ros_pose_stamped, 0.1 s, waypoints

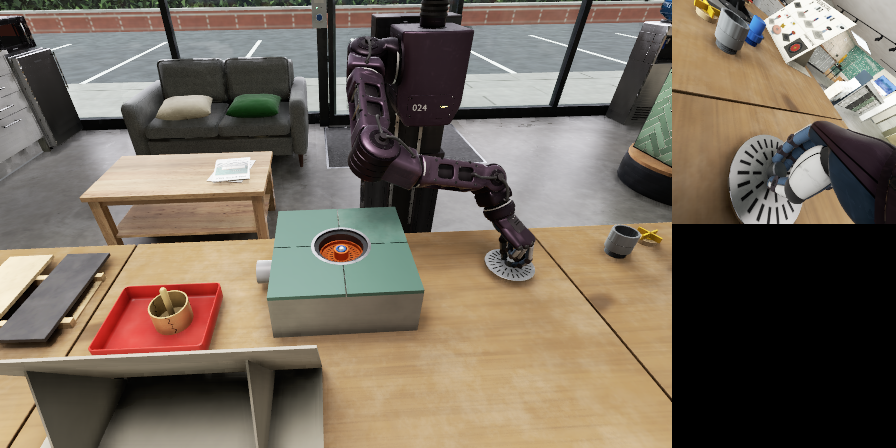R 418 138 15, 0 0 -100, 76 65 0, 14, tips 13 24 104, 21 51 105, 4 51 105, -8 35 48, -18 35 43. Base. Camera 1027 -313 567, -82 6 -57, 8 100 -1
pose: {position: {x: 0.4183, y: 0.1384, z: 0.0147}, orientation: {x: 0.417, y: 0.909, z: 0.000, w: 0.001}}
gripper: {position: 0.0138}
thumb: {thumb_x: 0.0128, thumb_y: 0.0245, thumb_z: 0.1040}
index: {index_x: 0.0209, index_y: 0.0507, index_z: 0.1052}
middle: {middle_x: 0.0043, middle_y: 0.0511, middle_z: 0.1055}
ring: {ring_x: -0.0081, ring_y: 0.0349, ring_z: 0.0479}
little: {little_x: -0.0182, little_y: 0.0349, little_z: 0.0430}
base: {forward: 0.0000, left: 0.0000, turn_left: 0.000}

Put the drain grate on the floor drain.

pose: {position: {x: 0.4185, y: 0.1388, z: 0.0289}, orientation: {x: 0.416, y: 0.909, z: 0.000, w: 0.001}}
gripper: {position: 0.0003}
thumb: {thumb_x: 0.0150, thumb_y: 0.0447, thumb_z: 0.0966}
index: {index_x: 0.0184, index_y: 0.0395, index_z: 0.1011}
middle: {middle_x: 0.0043, middle_y: 0.0417, middle_z: 0.1003}
ring: {ring_x: -0.0082, ring_y: 0.0350, ring_z: 0.0479}
little: {little_x: -0.0180, little_y: 0.0350, little_z: 0.0428}
base: {forward: -0.0001, left: 0.0006, turn_left: 0.000}
